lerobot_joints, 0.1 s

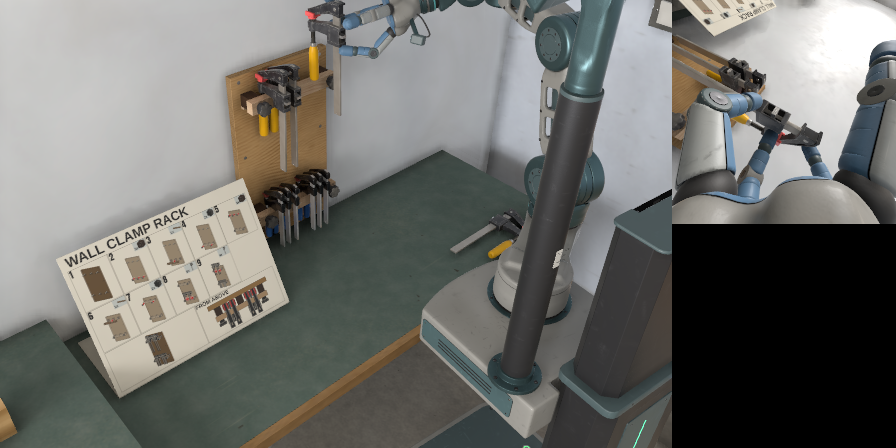R joints 60 -49 5 85 -73 15 20, 562 95 588, 45 86 -26, 42 6 91, 83, tips 0 -51 157, 123 0 139, 0 51 157, -26 0 163. Torso joints 551. Base. Camera -533 855 1119, 65 -45 -61, -57 -82 0
{"j1.pos": 59.7, "j2.pos": -48.8, "j3.pos": 5.3, "j4.pos": 84.7, "j5.pos": -73.5, "j6.pos": 15.0, "j7.pos": 20.3, "grip.pos": 52, "thumb_x.pos": 0.0, "thumb_y.pos": -50.7, "thumb_z.pos": 157.1, "index_x.pos": 123.1, "index_y.pos": 0.0, "index_z.pos": 138.7, "middle_x.pos": 0.0, "middle_y.pos": 51.0, "middle_z.pos": 157.3, "ring_x.pos": -26.1, "ring_y.pos": 0.0, "ring_z.pos": 162.7, "t1.pos": 550.7, "forward.pos": 0.0, "left.pos": 0.0, "turn_left.pos": 0.0}

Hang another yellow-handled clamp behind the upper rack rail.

{"j1.pos": 55.9, "j2.pos": -45.6, "j3.pos": 10.7, "j4.pos": 78.4, "j5.pos": -72.9, "j6.pos": 14.6, "j7.pos": 21.0, "grip.pos": 43, "thumb_x.pos": 0.0, "thumb_y.pos": -28.8, "thumb_z.pos": 152.0, "index_x.pos": 123.1, "index_y.pos": 0.0, "index_z.pos": 138.7, "middle_x.pos": 0.0, "middle_y.pos": 15.4, "middle_z.pos": 146.2, "ring_x.pos": -18.3, "ring_y.pos": 0.0, "ring_z.pos": 160.2, "t1.pos": 550.8, "forward.pos": -0.1, "left.pos": 0.0, "turn_left.pos": 0.0}
